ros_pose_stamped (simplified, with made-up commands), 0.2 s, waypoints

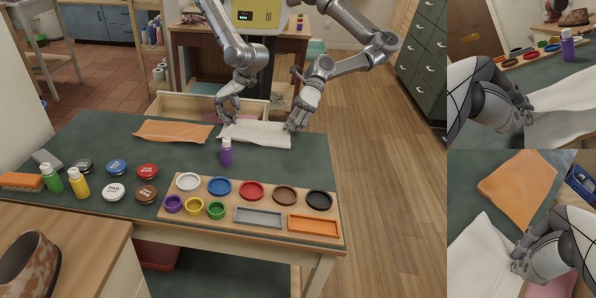R 673 -33 826, 0 22 -98, 2 -98 -22, 0, tips 18 44 133, 25 60 135, 6 60 135, -11 55 131. L 694 162 835, 28 -38 -88, -95 2 -31, 0, tips 17 -42 135, 25 -55 136, 6 -53 135, -11 -52 132. Base. Camera 1506 62 1376, -77 -11 -63, -15 99 0
right_pose: {position: {x: 0.6729, y: -0.0335, z: 0.8263}, orientation: {x: -0.994, y: -0.012, z: -0.001, w: 0.110}}
right_gripper: {position: 0.0000}
right_thumb: {thumb_x: 0.0175, thumb_y: 0.0439, thumb_z: 0.1334}
right_index: {index_x: 0.0246, index_y: 0.0602, index_z: 0.1355}
right_middle: {middle_x: 0.0061, middle_y: 0.0600, middle_z: 0.1354}
right_ring: {ring_x: -0.0110, ring_y: 0.0550, ring_z: 0.1310}
left_pose: {position: {x: 0.6940, y: 0.1621, z: 0.8348}, orientation: {x: 0.659, y: -0.713, z: 0.240, w: 0.026}}
left_gripper: {position: 0.0000}
left_thumb: {thumb_x: 0.0170, thumb_y: -0.0420, thumb_z: 0.1354}
left_index: {index_x: 0.0252, index_y: -0.0546, index_z: 0.1359}
left_middle: {middle_x: 0.0061, middle_y: -0.0531, middle_z: 0.1352}
left_ring: {ring_x: -0.0112, ring_y: -0.0517, ring_z: 0.1318}
base: {forward: 0.0000, left: 0.0000, turn_left: 0.000}

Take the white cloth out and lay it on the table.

right_pose: {position: {x: 0.6723, y: -0.0338, z: 0.8223}, orientation: {x: -0.994, y: -0.011, z: -0.001, w: 0.110}}
right_thumb: {thumb_x: 0.0185, thumb_y: 0.0530, thumb_z: 0.1304}
right_index: {index_x: 0.0235, index_y: 0.0538, index_z: 0.1332}
right_middle: {middle_x: 0.0066, middle_y: 0.0576, middle_z: 0.1336}
right_ring: {ring_x: -0.0110, ring_y: 0.0549, ring_z: 0.1310}
left_pose: {position: {x: 0.6938, y: 0.1625, z: 0.8318}, orientation: {x: 0.658, y: -0.713, z: 0.241, w: 0.026}}
left_thumb: {thumb_x: 0.0190, thumb_y: -0.0577, thumb_z: 0.1296}
left_index: {index_x: 0.0227, index_y: -0.0448, index_z: 0.1326}
left_middle: {middle_x: 0.0059, middle_y: -0.0489, middle_z: 0.1332}
left_ring: {ring_x: -0.0112, ring_y: -0.0520, ring_z: 0.1318}
base: {forward: 0.0001, left: 0.0001, turn_left: 0.000}
